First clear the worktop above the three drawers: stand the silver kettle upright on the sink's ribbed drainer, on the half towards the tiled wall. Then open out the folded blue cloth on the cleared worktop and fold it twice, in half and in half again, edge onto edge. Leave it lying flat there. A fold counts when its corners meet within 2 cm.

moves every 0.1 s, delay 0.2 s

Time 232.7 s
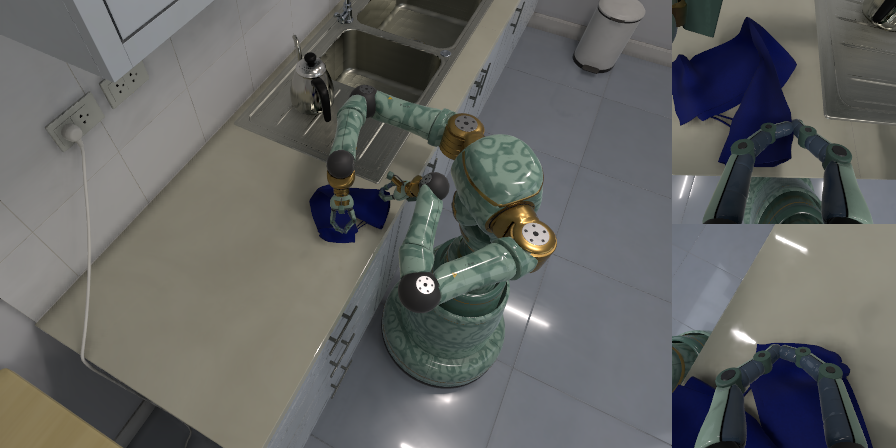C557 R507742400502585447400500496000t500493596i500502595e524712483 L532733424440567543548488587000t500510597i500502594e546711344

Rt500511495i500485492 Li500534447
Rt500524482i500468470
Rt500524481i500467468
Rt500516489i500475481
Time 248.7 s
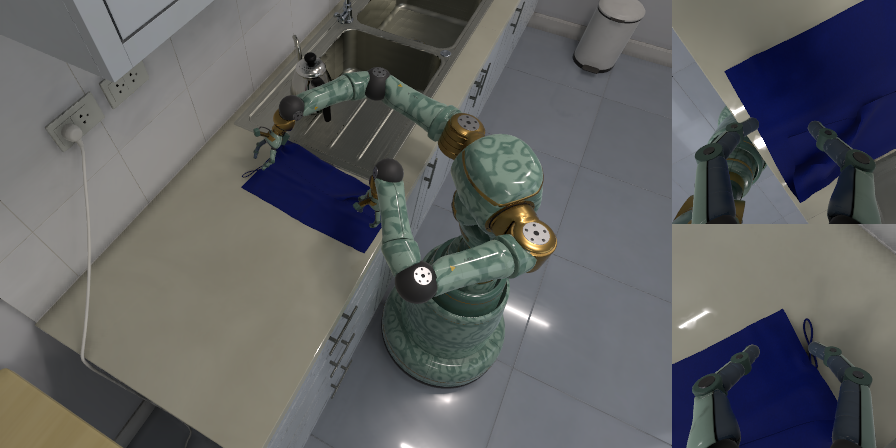C557 R451738453446575462445504584037t500475596i500524597e532708496 L521739408478598498447490584038t500524596i500476597e544709348

R494510487500485502500 L493509486502484493500
R494513487501485501500 L494512487502485493500
R494513487501485501500 L494513487502485493500
R495512488501486501500 L494513488502485493500
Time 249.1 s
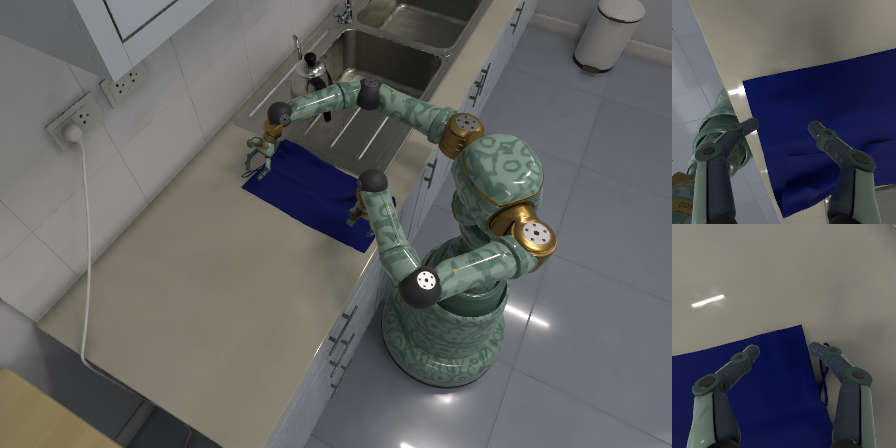C557 R447742446455574450427502569037t500475596i500524597e527711489 L518742401490599497427494568038t500524596i500476597e546708345

R498507492501491501500 L497508492502491496500
R501502497 L500502497501497499500
hold
L502499500
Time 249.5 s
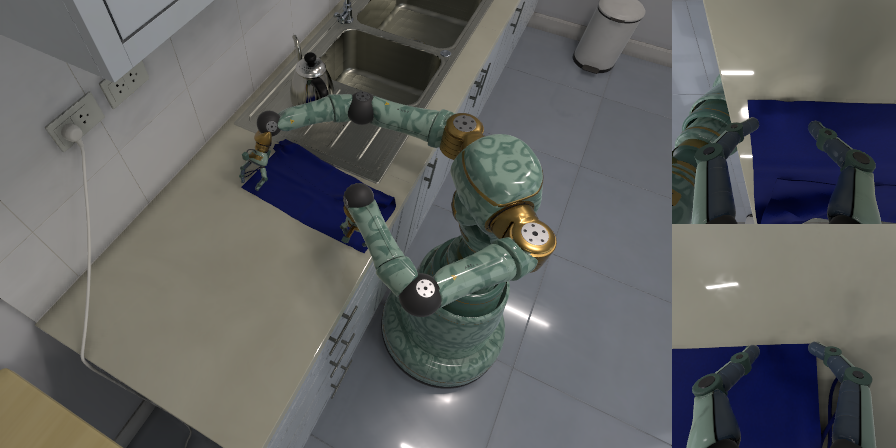C557 R444747442464574444416500553037t500475596i500524597e522715480 L515747397500600500415500553038t500524596i500476597e546712342

hold
hold
hold
R503498499 L502499498
hold
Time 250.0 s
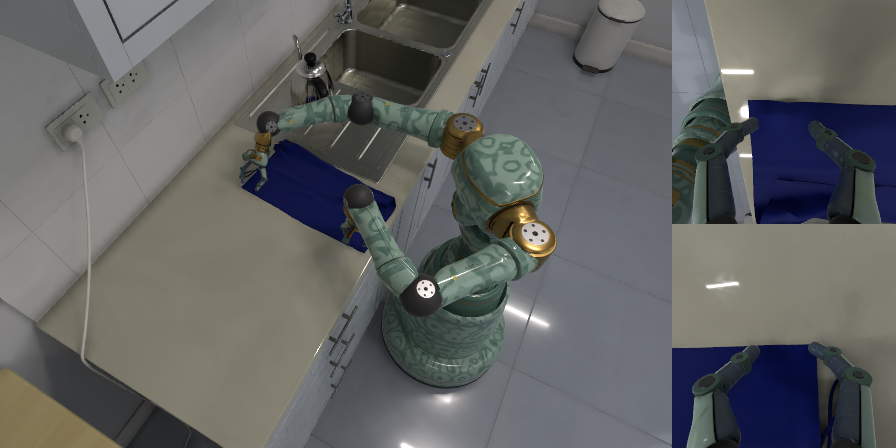C557 R444747442464574444415500553037t500475596i500524597e522715480 L515747397500600500415500553038t500524596i500476597e546712342

L501499499
R502499499
hold
R502502499 L501502499
R501507499500501500500 L501507498500499500500
R500510499500502500500 L501511497500497500500
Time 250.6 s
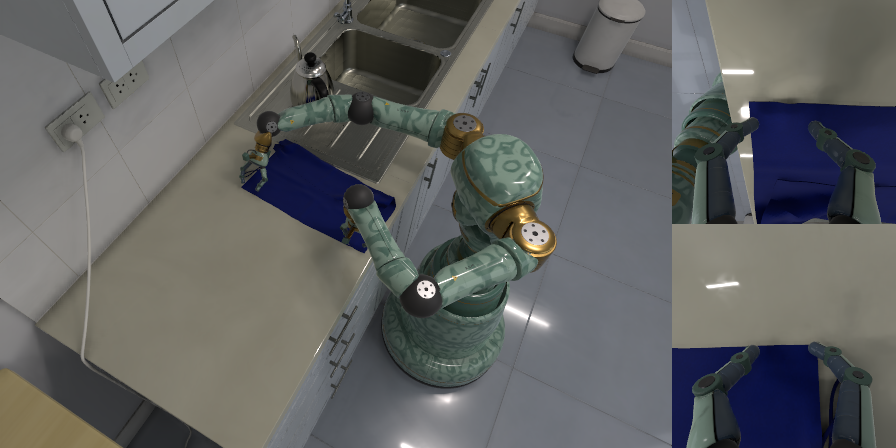C557 R445747442464574444415500553037t500475596i500524597e522715481 L515747397500600500415500553038t500524596i500476597e547712342

R501511499 L500512496500497500500
R501509499500501501500 L500509497
L501506498500499500500
Li500500501
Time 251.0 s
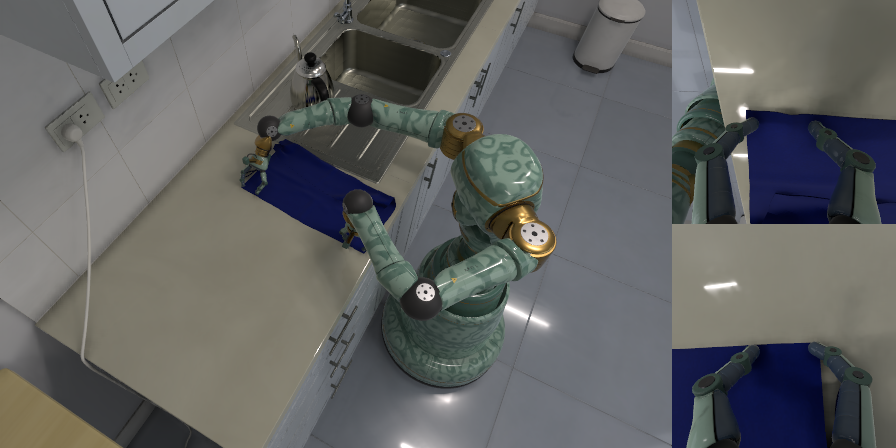C557 R444751442463574444416500555038t500476596i500524597e522717480 L515751396500600500413500550038t500524596i500476596e547714341

Rt500505500i500495500 Lt500496501i500504501
hold
Lt500496501
Rt500505500 Lt500495500i500504501
Li500504501
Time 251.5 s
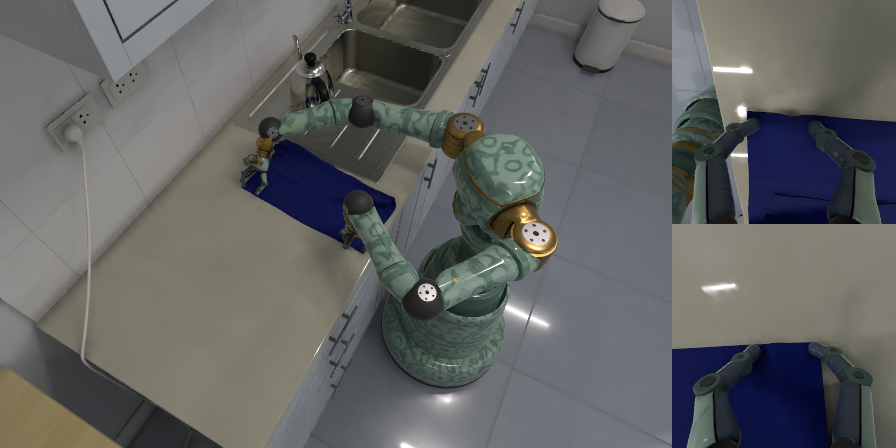C557 R444751442462574444417500555036t500476596i500524596e522717480 L515751396499600500413500549036t500524596i500477596e547714341

Rt500501500i500499500 Lt500499500i500500501
Rt500517495i500475492 Lt500483495i500523492
Rt500532484i500458474 Lt500469485i500540475
Rt500539472i500455457 Lt500463474i500543459
Rt500530476i500469468 Lt500472479i500530469
Rt500525481i500473475 Lt500475481i500529473
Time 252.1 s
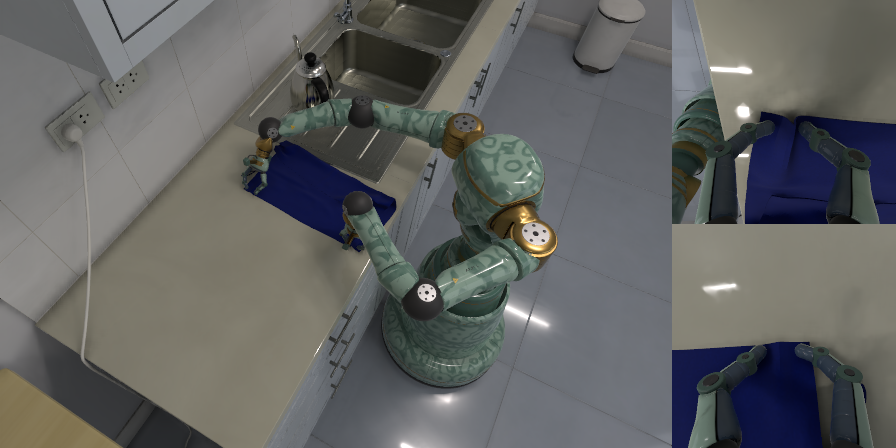C557 R444752441463574444417500555000t500494591i500499588e522718480 L515753395500600500413500549000t500508591i500498589e547715341

Ri500473474
Rt500494506i500506508 Lt500474479i500531470
R502500499t500496505
Rt500498504i500504506 Lt500472477i500531468
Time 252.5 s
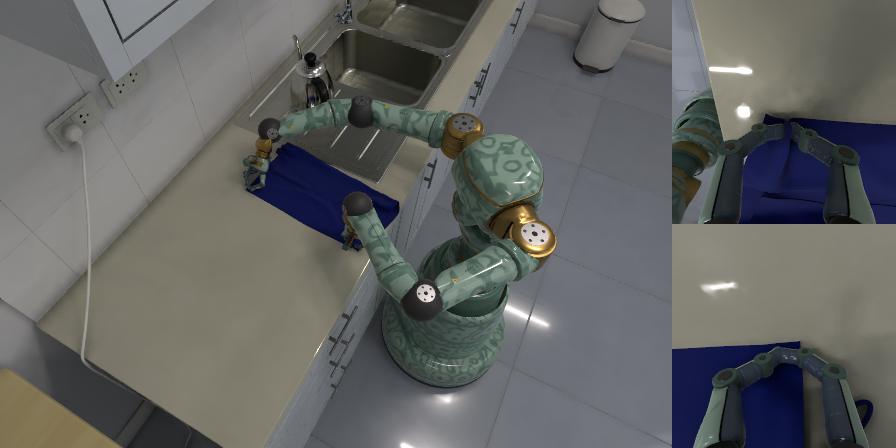C557 R444752442463574444417500555000t500496592i500500590e522718480 L515752395500600500413500549000t500507592i500498590e547715341

Rt500501503i500500503 Lt500472476
R501499499500500500500t500502502i500498502 L501500499500500500500i500531466
Rt500503501i500497501 Lt500472475
Rt500505500i500495500 Lt500471474i500531464
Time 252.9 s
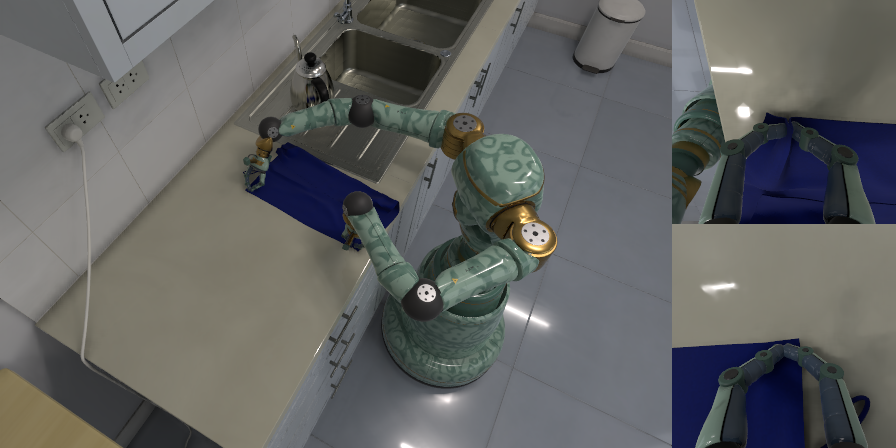C557 R444752442462574444417500555000t500496595i500503596e522717480 L515752395500600500413500549000t500507593i500498591e547715341

R502501499t500506499i500494499 L501500500
Rt500507498i500492497
Rt500521485i500471477
Rt500531470i500462452
Rt500533461i500464439
hold
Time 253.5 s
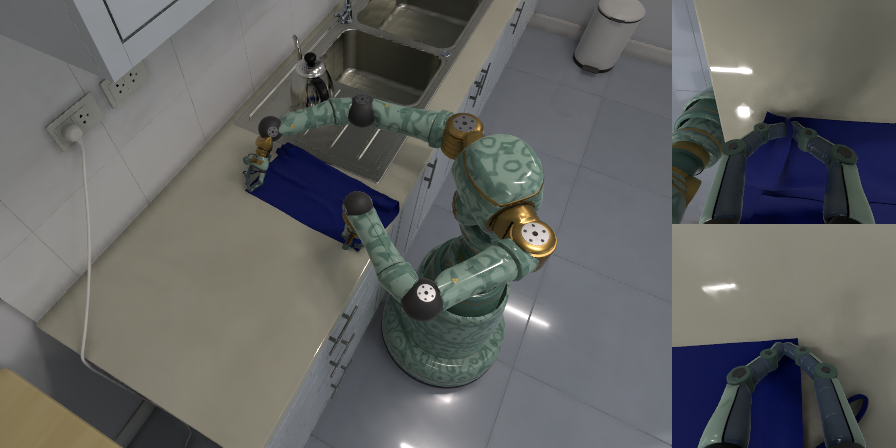C557 R444751442462574444417500555000t500497598i500502598e522717480 L515752395500600500413500549000t500507593i500498591e547715341

Rt500529466
Rt500528470i500462440
Rt500527470i500462441
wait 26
R502494500 L502497500
R503488499t500527471i500462444 L501495502500501500500
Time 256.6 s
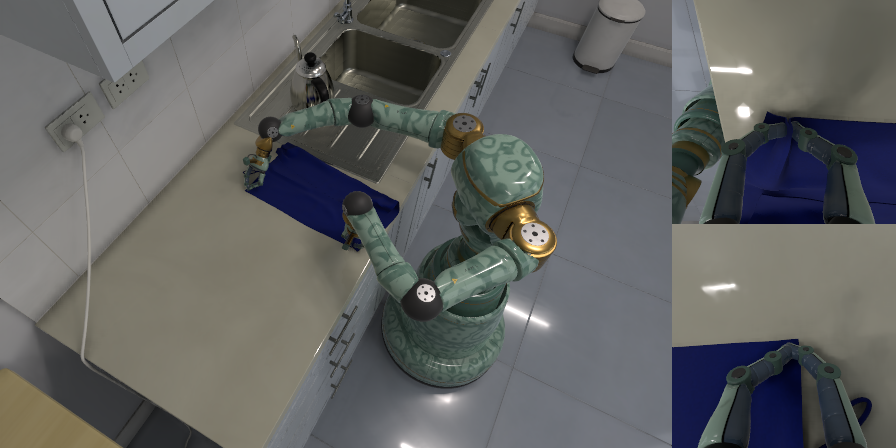C557 R444751442462574444417500555000t500502593i500504597e522717480 L515752395500600500413500549000t500507593i500498591e547715341

R508492493502499499500t500518483i500464461 L494495507
R513499489504499498500t500499498i500480484 L488496509
R510501491t500475503i500506498 L491497506
R505501496501500499500t500473503i500522500
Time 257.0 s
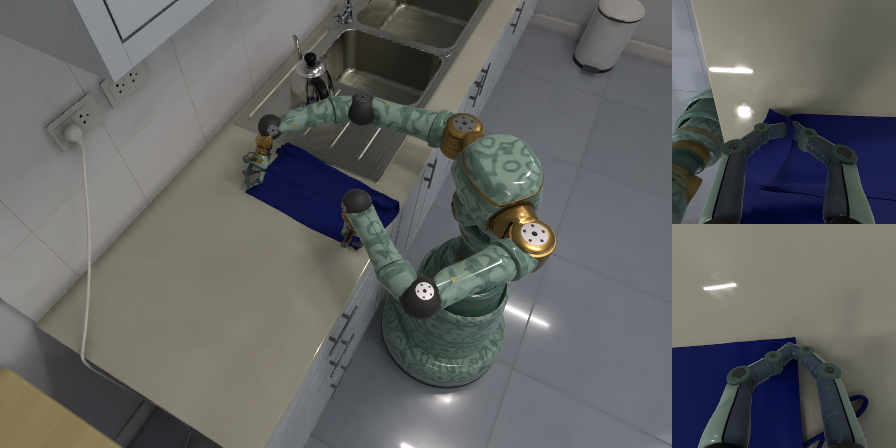C557 R445749441463575445416500555000t500502593i500504597e523716481 L513751397500600500413500550000t500508593i500498591e546714343

R502502499
R502505499t500491500
R502507499i500508500
R502507499
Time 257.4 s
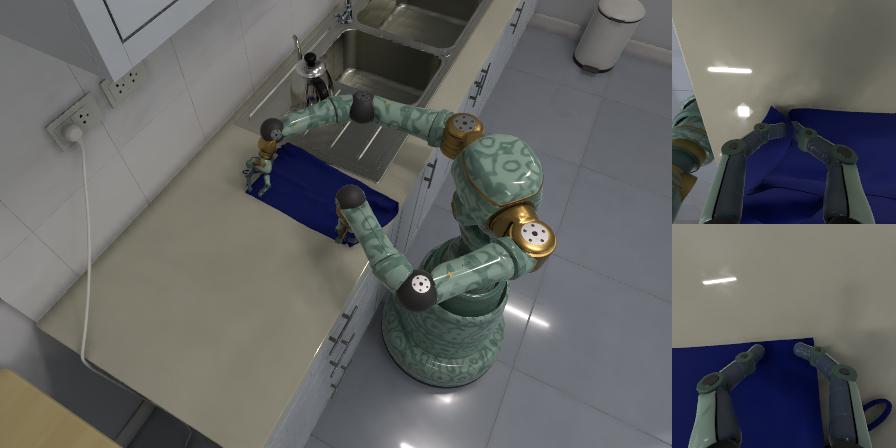C557 R447751439465577447416500555034t500476596i500520597e523716482 L511750399500600500413500550000t500508593i500498591e545713346

R502506500
Rt500504501i500495501 L500500500
Ri500495501
hold
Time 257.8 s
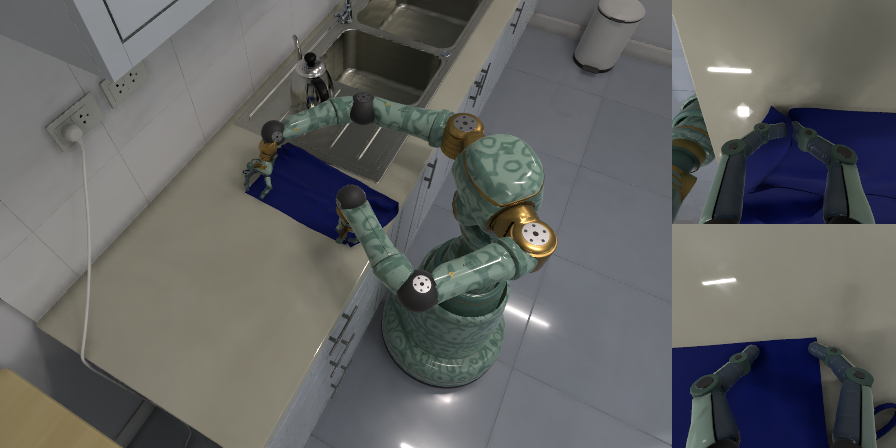C557 R447752438464576446416499555038t500475596i500524596e523716482 L511750398500600500413500550000t500508593i500498591e545713346

Rt500505500
Ri500495500
Rt500501500i500498500
Rt500518495i500475492
Rt500532484i500458473
Rt500539473i500454456
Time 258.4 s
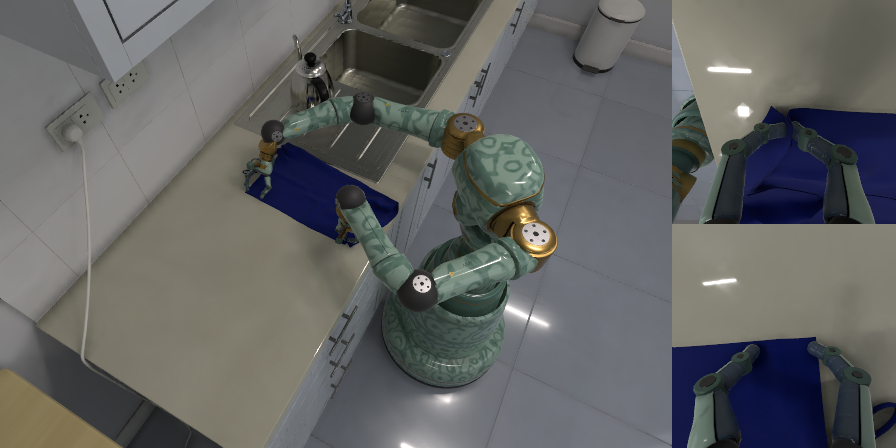C557 R447751438464576446416500555037t500475597i500523597e523716482 L511750399500600500413500550000t500508593i500498591e545714346

Rt500532475i500469466
Rt500528479i500472474
hold
R502499501i500472473 L501497501
R502493502t500529476i500471469 L502492502
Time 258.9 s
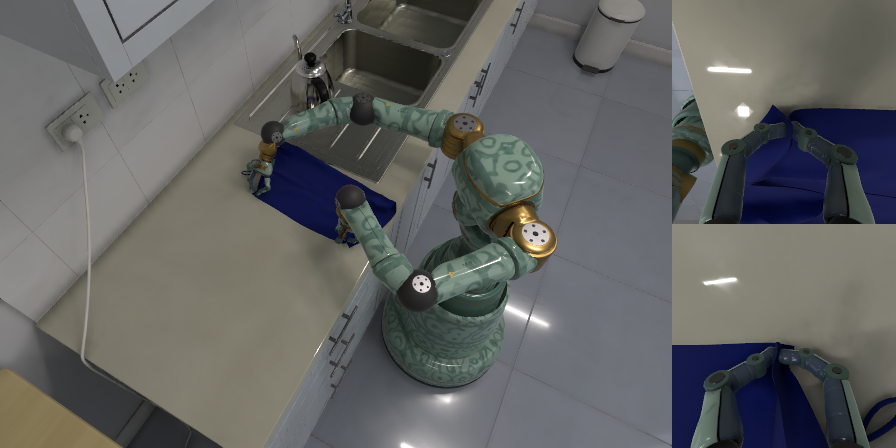C557 R447752438465577446416500555000t500491592i500501588e523717482 L511750399500600500413500550000t500508593i500498591e545713346

R503486503t500530474i500471467 L503489503
R505481503t500529476i500471470 L505488503
R504485503t500525482i500476479 L504490502
Rt500520489i500481488 L502495501
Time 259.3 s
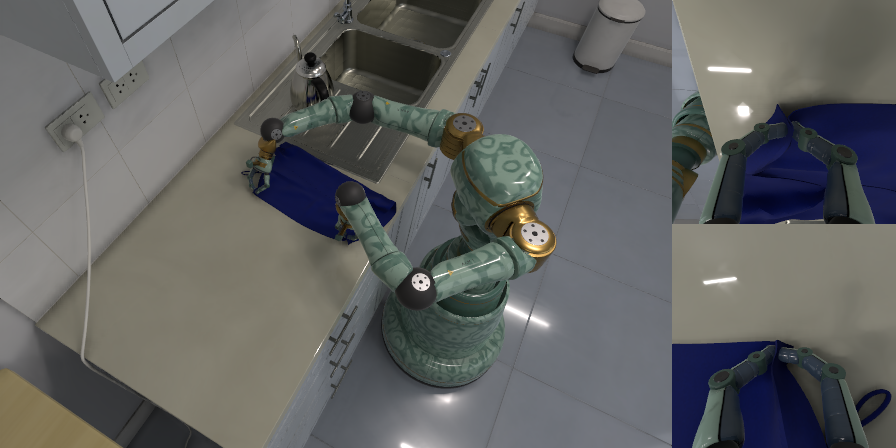C557 R447749439465577446416500555000t500491594i500500590e523715483 L511748400500600500413500550000t500508593i500498591e545712346

Rt500516492i500485492
R502499499i500485491
Rt500517491i500484490
hold
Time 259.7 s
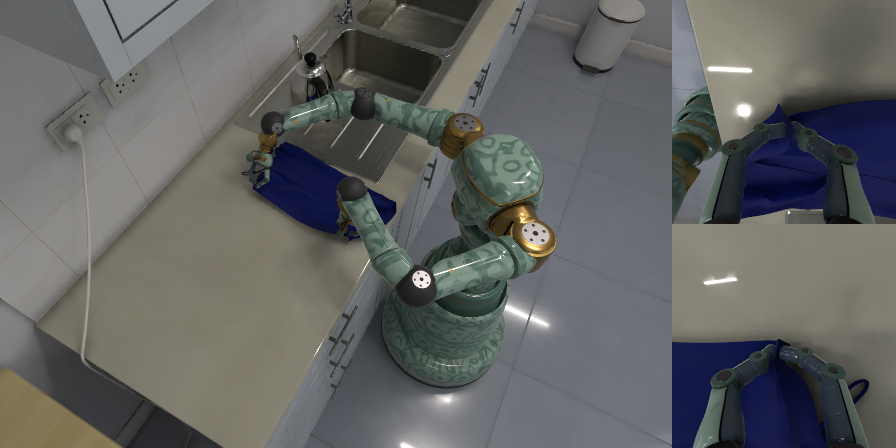C557 R448746440465577447416500555000t500491595i500501592e524714484 L512745400500600500413500550000t500508593i500498591e544711347

Rt500518490
hold
Ri500483489
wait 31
R503496501499500501500 L502497500501500500500
R506483507497500503500 L506484505504500505500
R510470514494500506500 L511470510506500510500
R512464517492500508500 L513464513507500512500
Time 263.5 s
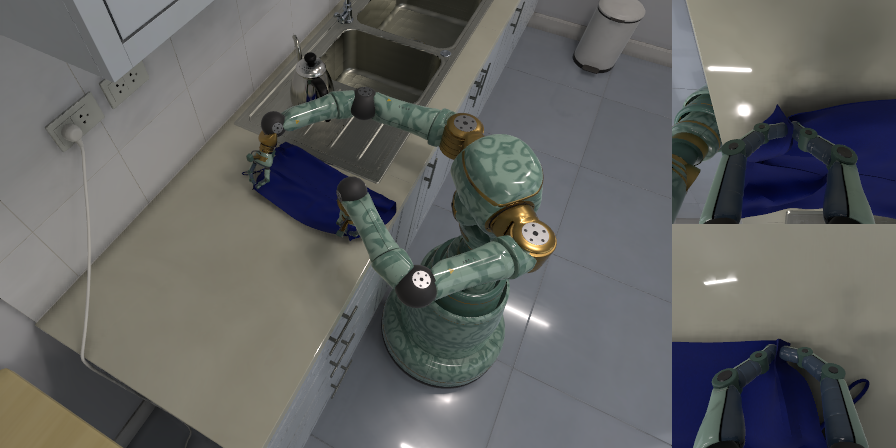C557 R448745440465576446416500555000t500491595i500501592e524714484 L512745401500600500413500550000t500508593i500498591e544711347

R512463518491501508500 L513464513508500513500
R511463518492501507500 L512464513508500513500
R511464518492501507500 L513464514508500512500
R512465518493500507500 L513465516507500511500
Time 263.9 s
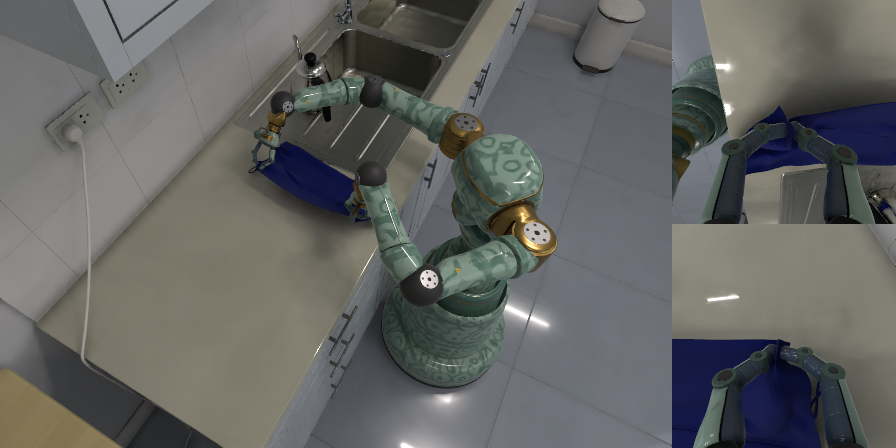C557 R452731448457566438417497555000t500491595i500501592e531711494 L516731406483598511415480549000t500508594i500499591e546704345

R513465520494501507500 L514466517507500511500
R514466521494501506500 L514467518507500511500t500471473
R514467521494501506500 L514467519507500511500
R513466521495501507500 L514467519507500511500
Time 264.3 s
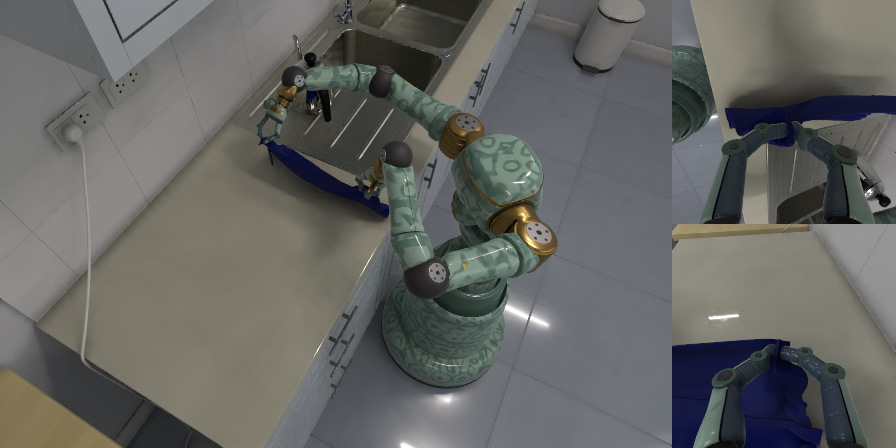C557 R457716456450554433418495557000t500491595i500501592e537710502 L521715413466592521420460545000t500508594i500499591e547697346

R513466520495501507500 L514467519506501511500
R513467518495501506500 L513467517506500510500
R511468516495501506500e508494504 L512468515506500509500
R509472513496501505500e504493502 L510471512505500508500
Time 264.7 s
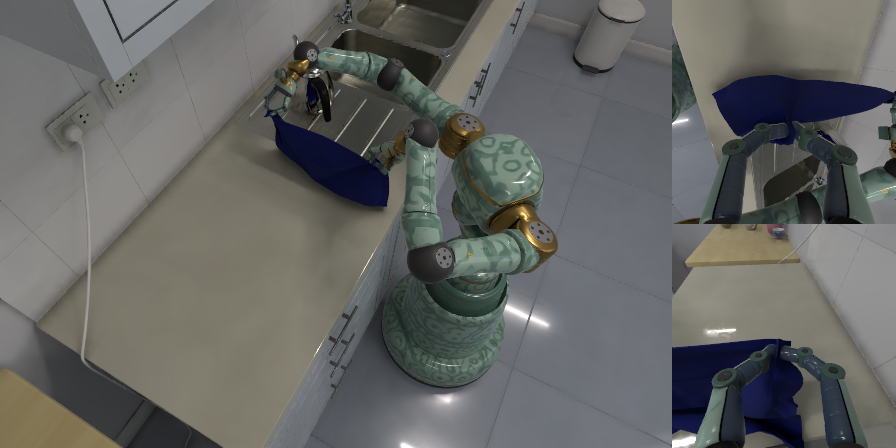C557 R462701466444543429420491559000t500491595i500501592e543708507 L526701422452582530429443541000t500508594i500499591e548689351

R508474510497501505500 L508475510504500507500
R506475508497501505500 L507475508504500506500i500530465
R506474507497501505500 L507474507504500506500
R506474507497502506500 L506475507504500506500
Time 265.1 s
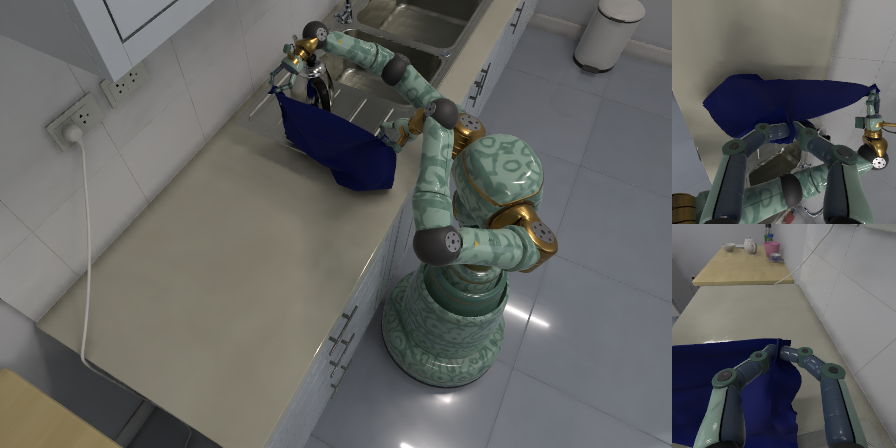C557 R466689472440534428421489561000t500491595i500501592e546706508 L530688428442573536436432536000t500508594i500499591e551681355

R506476507497502505500 L506477506504500506500
R504484504498501503500 L504485503
hold
L502499499500500501500
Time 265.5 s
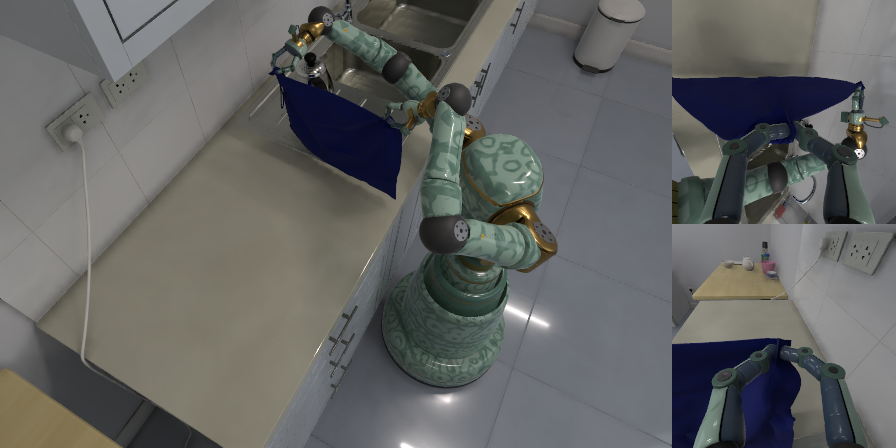C557 R468678476436525428424485563000t500491595i500501592e546704508 L532677432436565540443424532000t500508594i500499591e553676358

hold
hold
hold
R502499499 L501499499
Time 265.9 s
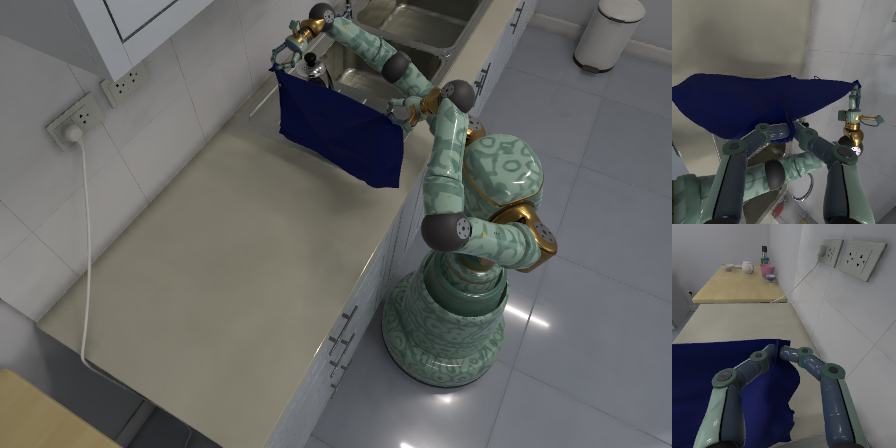C557 R468677476435524428424485563000t500491595i500501592e546704508 L532676432435564540444424531000t500508594i500499591e554675358

hold
hold
hold
hold
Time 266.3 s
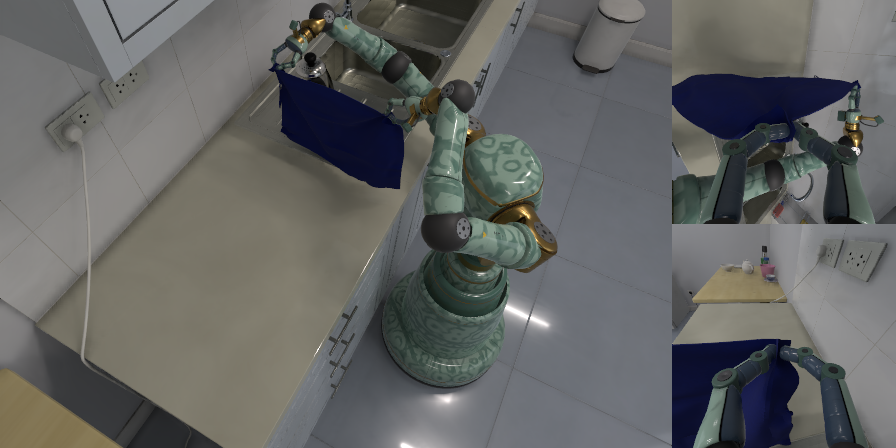C557 R468677476435525428424485563000t500491595i500501592e546704508 L532676432435564540444424531000t500508594i500499591e554675358

hold
hold
hold
hold
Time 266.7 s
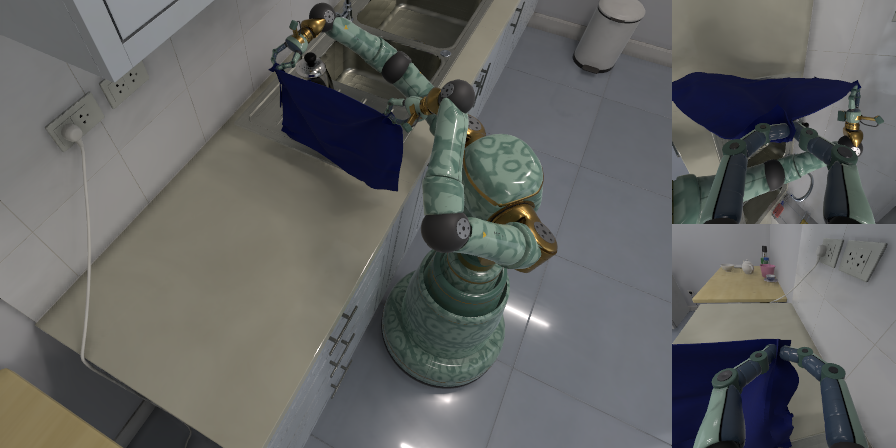C557 R468677476435525428424485563000t500491595i500501592e546704508 L532676432435564540444424531000t500508594i500499590e554675358

hold
hold
hold
hold
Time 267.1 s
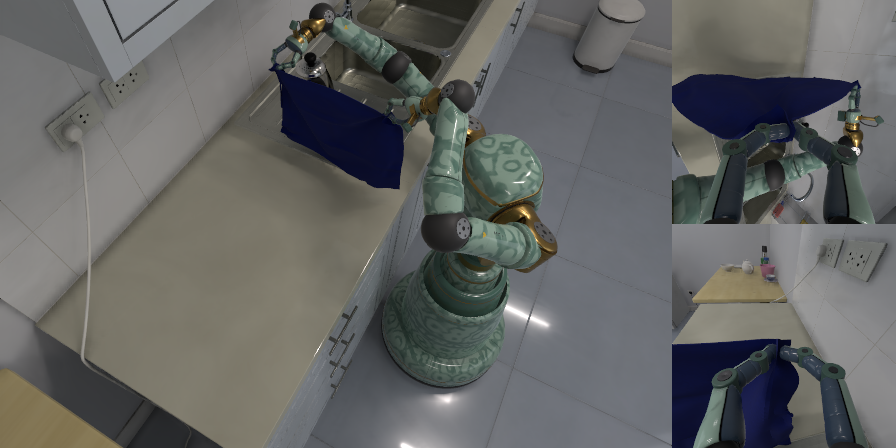C557 R468677476435525428424485563000t500491595i500501592e546704508 L532676432435564540444424531000t500508594i500499590e554675358

hold
hold
hold
hold
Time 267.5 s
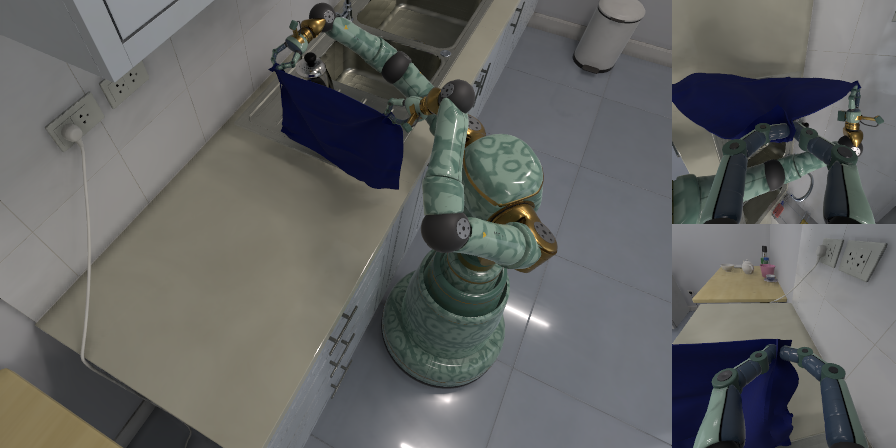C557 R468677476435525428424485563000t500491595i500501592e546704508 L532676432435564540444424531000t500508594i500499590e554675358

hold
hold
hold
hold
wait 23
